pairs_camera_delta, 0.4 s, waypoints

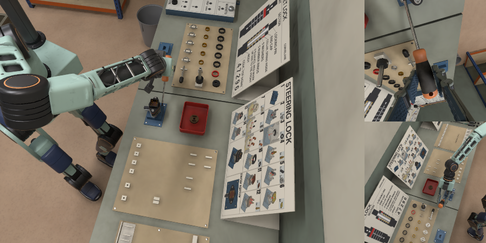R -62 -209 1077, 11 -16 98, -98 -15 9, 33. Base. Camera 1768, 0 -49 -87

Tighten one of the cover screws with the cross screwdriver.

position x=-10 y=+16 z=-32 rotation rx=-18.8 ry=-2.9 rz=+1.7 grip=-6 | base forward=+0 left=+0 turn_left=+0.0
